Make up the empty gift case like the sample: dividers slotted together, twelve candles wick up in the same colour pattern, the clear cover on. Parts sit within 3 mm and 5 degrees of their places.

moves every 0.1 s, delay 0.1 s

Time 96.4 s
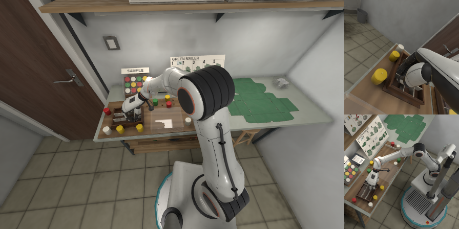C554 R442658361491600496402491485000t521558677i534576678m509577678r485561579l469560572e523542299

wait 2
Rt501510497i499495498m500496498
Rt500503499i499498499m500499499
Rt500499500i500501500m500501500
Rt500499500i500501500m500501500
Rt500498500i500502500m500502500
Rt500498500i500503500m500502500
Rt500496500i500504500m500504500
Ri500504500m500502500
Rt500498500i500504500
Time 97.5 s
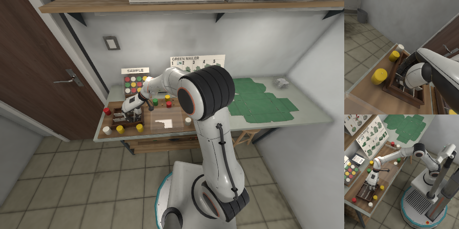C554 R442658361491600496402491485006t520553677i534580678m509581678r485561579l469560572e523542299

hold
hold
hold
R501488499
R502477500i501500501
R509466503
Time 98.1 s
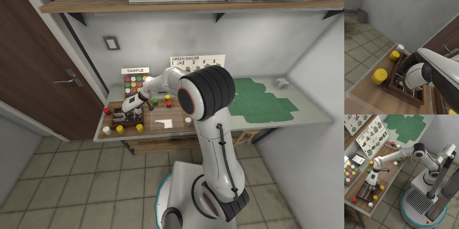C554 R442657361491600496402491485009t520552677i533583678m509582678r485561579l469560572e524541298

R518465506500500499500t501497500i500501500m500502500r500500504l501498505
R531472512500500498500t501494500i499504500m500506500r500498505l500498504
R542484516500500497500r500497510l501497508
R548493520499501497500r500499506l500499504
R549498520499501497500m500501500r500500505
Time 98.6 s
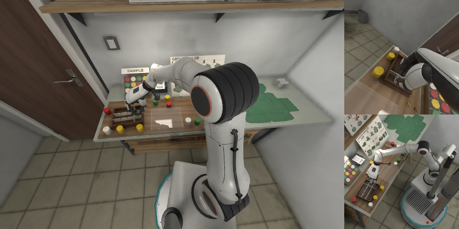C554 R454642366493600497401493485018t521547677i533587679m509586678r486558585l469557577e531537293

R549500520500500496500r500500503l501500502
R549499518500500496500r500500503l501500502
R550499518500500496500r500500503l501500502
R551500519500500496500r500499502l500500502
R550501519r500499502l500500502
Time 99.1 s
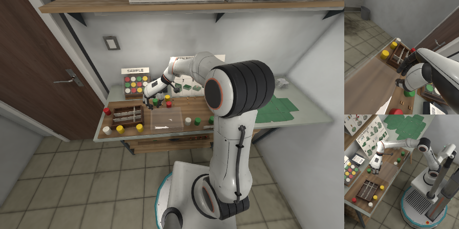C554 R481641376498600498401497486020t521546677i533587679m509587678r486558592l469557581e538537296

R550501519500501497500
R551501519500501496500l501499501
R550500519500500496500l501499501
R551500520501500496500
R551499520501500496500
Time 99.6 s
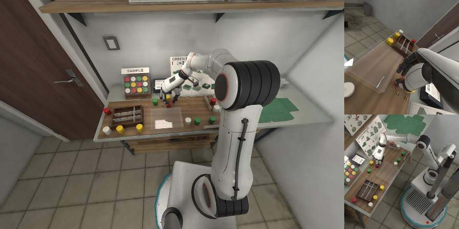C554 R507641387502600498401502487020t521546677i533587679m509587678r486557594l470556584e545540302

R551499520500500496500
R551500520500500496500
R550500520500501496500
R549500520501501496500
R550500520501500496500
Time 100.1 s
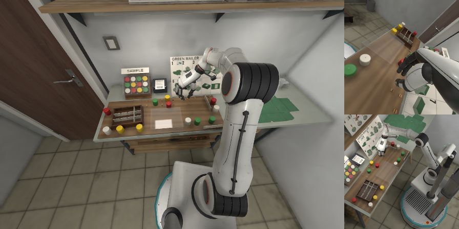C554 R534641398507600499401507487020t521546677i533587679m509587678r486557594l470556584e553545309

R550501519500500496500
R549501518500501497500
R549502519501501497500
R547506518501500496500
R543510517
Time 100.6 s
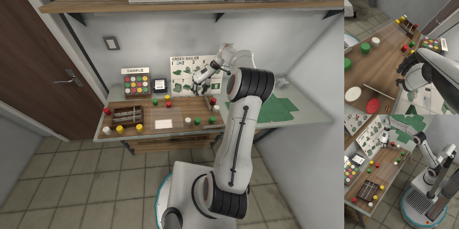C554 R560641408512599499401512488020t521546677i533587679m509587678r486557594l470556584e563555319

R531515513501500497500
R517517507
R507512502
R503506501
hold
